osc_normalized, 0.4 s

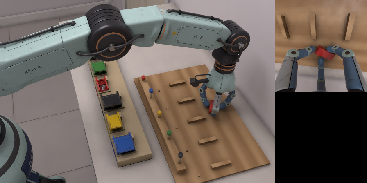R 661 2 29, -6 -13 -99, 45 88 -14, 37, tips 0 -27 147, 23 13 147, -23 13 146. Base. Camera 273 -580 794, 16 67 -73, 97 -23 0

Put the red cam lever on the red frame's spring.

[0.002, 0.001, -0.014, 0.000, 0.000, 0.000, 0.48, 0.000, 0.000, 0.000, 0.000, 0.000, 0.000, 0.000, 0.000, 0.000, 0.000, 0.000, 0.000]
